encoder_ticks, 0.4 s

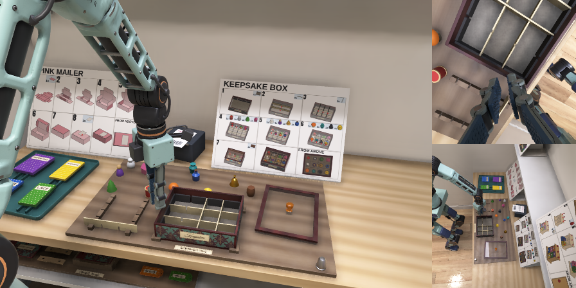R joints 14 24 14 117 -9 40 40, 453 -15 101, 0 0 -100, -57 -82 0, 14. Torso joints 355. Base. Camera -121 -385 626, 82 31 -48, 36 -93 2
2208,2317,2210,3379,1946,2509,2508,14,355,0,0,2048

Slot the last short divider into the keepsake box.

2118,2285,2175,3427,1980,2487,2741,14,355,0,0,2048
